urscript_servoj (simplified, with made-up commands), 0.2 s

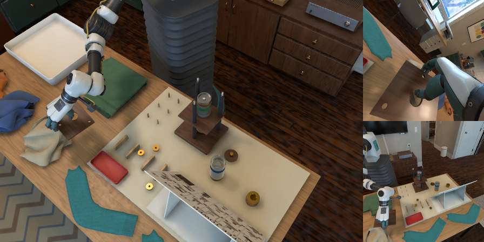R joints 15 56 63 11 -78 54, 327 -760 172, -27 -12 -95, 23 -97 5, 54, tips 15 13 125, 24 81 126, 7 81 125, -11 42 56, -22 42 51. Torso joints 417. Base. Camera 1193 -683 1199, -50 27 -83, 51 86 -3
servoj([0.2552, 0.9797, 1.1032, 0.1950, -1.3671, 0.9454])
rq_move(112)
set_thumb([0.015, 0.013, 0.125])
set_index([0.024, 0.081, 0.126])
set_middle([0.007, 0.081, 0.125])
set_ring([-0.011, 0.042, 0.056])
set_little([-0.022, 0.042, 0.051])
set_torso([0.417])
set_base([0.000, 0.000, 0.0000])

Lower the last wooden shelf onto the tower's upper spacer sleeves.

servoj([0.3041, 0.9182, 1.1887, 0.1350, -1.4626, 0.9514])
rq_move(152)
set_thumb([0.016, 0.037, 0.121])
set_index([0.022, 0.070, 0.125])
set_middle([0.006, 0.069, 0.122])
set_ring([-0.011, 0.043, 0.056])
